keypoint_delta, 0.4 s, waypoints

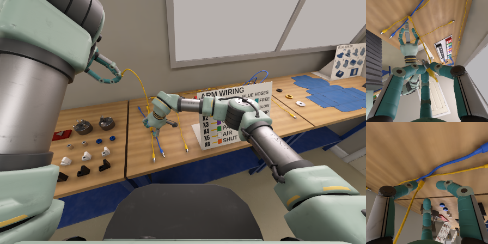R -162 507 440, -37 90 24, -63 -6 -77, 45, tips 0 -30 147, 26 16 147, -26 15 147. L -257 225 462, 61 77 21, -32 0 95, 7, tips 0 15 146, 7 -7 142, -5 -8 142. Base. Head 0 46. Camera 578, 0 72 69, 100 0 0

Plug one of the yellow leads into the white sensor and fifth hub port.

R478536527493499493507501511t500508500i493496500m507496500 L501499500500500496497500505t500478487i482514485m517514486 B500500500
